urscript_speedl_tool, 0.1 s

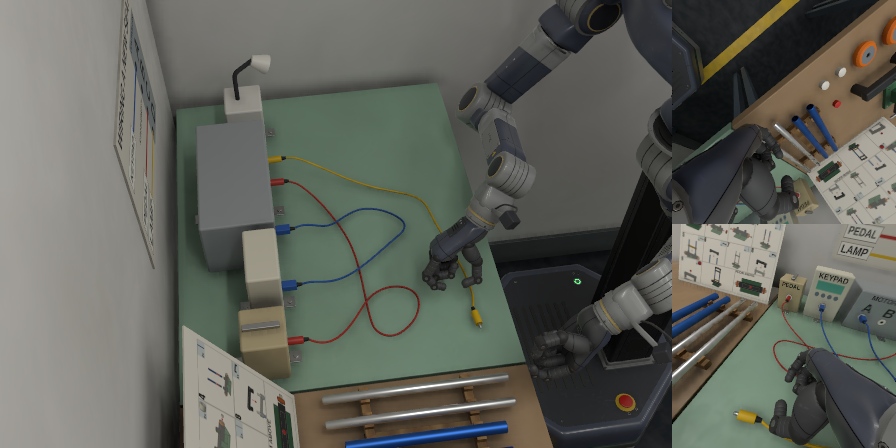R 194 1259 879, 9 90 -43, -99 5 -11, 15, tips 17 26 106, 17 68 108, 6 44 74, -10 40 66, -21 39 60. L 286 1171 676, -98 2 -19, -4 -100 8, 15, tips 17 -26 106, 17 -68 108, 7 -44 74, -10 -40 66, -21 -39 59. Base. Camera 1306, -1 77 64, 100 2 0

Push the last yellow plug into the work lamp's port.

speedl(in_tool([0.054, -0.086, 0.032, -0.02, -0.05, -0.25]), a=5) # right
rq_move(214) # right
set_thumb([0.000, 0.000, 0.000]) # right
set_index([0.000, 0.000, 0.000]) # right
set_middle([0.000, 0.000, 0.000]) # right
set_ring([0.000, 0.000, 0.000]) # right
set_little([0.000, 0.000, 0.000]) # right
speedl(in_tool([0.000, 0.000, 0.000, 0.00, 0.00, 0.00]), a=5) # left
rq_move(215) # left
set_thumb([0.000, 0.000, 0.000]) # left
set_index([0.000, 0.000, 0.000]) # left
set_middle([0.000, 0.000, 0.000]) # left
set_ring([0.000, 0.000, 0.000]) # left
set_little([0.000, 0.000, 0.000]) # left
set_base([0.000, 0.000, 0.00])
